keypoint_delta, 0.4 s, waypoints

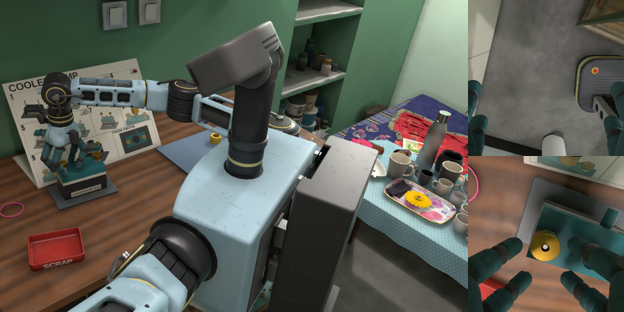R -369 696 946, 0 100 1, 55 -1 84, 40, tips 18 -29 131, 19 27 131, -19 22 131, -19 -22 131. L -400 590 313, 0 100 0, 44 0 90, 112, tips 19 66 131, 19 -66 131, -19 -66 131, -19 66 131. Base. Camera 811, 6 55 84, 99 -11 0

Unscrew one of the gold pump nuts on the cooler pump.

R497500496490499513508500486t500502500i500499500m500504500r500497500 L500500500 B500500500
